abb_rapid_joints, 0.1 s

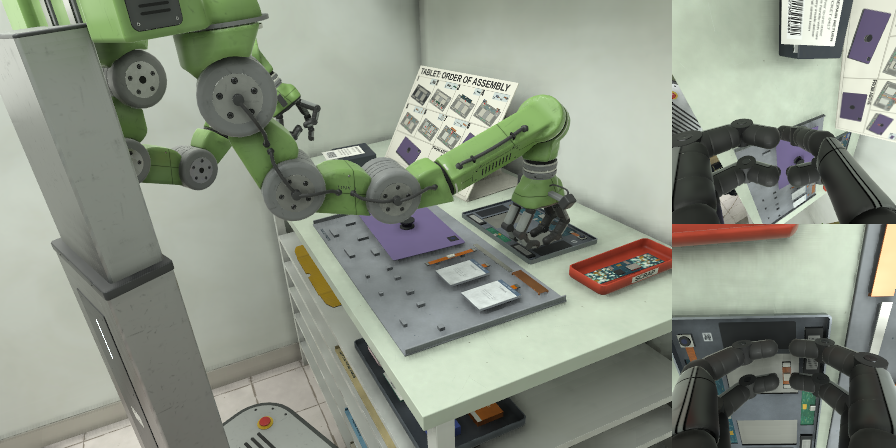R joints 29 20 41 48 125 141 -60, 537 -454 14, 0 0 -100, -91 41 0, 9, tips 18 -13 131, 18 12 130, -18 12 130, -18 -13 130. L joints 4 -27 81 87 131 164 -95, 470 131 179, 35 -34 -87, 75 -45 48, 0, tips 0 0 147, 18 -11 108, -18 -11 108, -18 11 109. Torso joints 660. Base. Camera -306 -848 540, 58 68 -45, 72 -68 -12
T_ROB_R: MoveAbsJ [29.4,19.9,41.2,48.4,125.4,141.0,-59.7], vmax, fine, tool0;
T_ROB_R: g_MoveTo 9.0;
T_ROB_R: Set_thumb [18.4,-12.6,130.7];
T_ROB_R: Set_index [18.4,12.4,130.2];
T_ROB_R: Set_middle [-18.4,12.3,130.4];
T_ROB_R: Set_ring [-18.4,-12.8,130.1];
T_ROB_L: MoveAbsJ [3.9,-27.0,80.6,87.0,130.6,163.6,-94.6], vmax, fine, tool0;
T_ROB_L: g_MoveTo 0.0;
T_ROB_L: Set_thumb [-0.1,-0.3,147.1];
T_ROB_L: Set_index [18.4,-11.1,108.5];
T_ROB_L: Set_middle [-18.4,-11.0,108.2];
T_ROB_L: Set_ring [-18.4,11.0,108.6];
Set_torso [660.5];
Set_base [0.0,0.0,0.0];

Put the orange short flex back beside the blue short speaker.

T_ROB_R: MoveAbsJ [29.3,19.5,41.6,48.4,125.2,141.2,-60.3], vmax, fine, tool0;
T_ROB_R: g_MoveTo 9.2;
T_ROB_R: Set_thumb [18.4,-12.4,130.7];
T_ROB_R: Set_index [18.4,13.2,130.7];
T_ROB_R: Set_middle [-18.4,12.3,130.3];
T_ROB_R: Set_ring [-18.4,-13.6,130.3];
T_ROB_L: Set_thumb [-0.2,-0.3,147.1];
T_ROB_L: Set_index [18.4,-11.5,108.4];
T_ROB_L: Set_middle [-18.4,-10.8,107.9];
T_ROB_L: Set_ring [-18.4,11.1,108.8];
Set_base [0.1,0.0,0.0];
